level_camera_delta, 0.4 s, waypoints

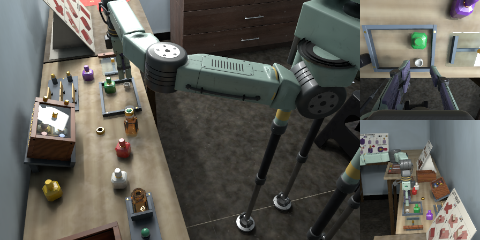R -201 619 914, 0 100 0, -25 0 97, 44. Camera 699, 0 69 72, 100 0 0

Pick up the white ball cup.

R502524499500500500500
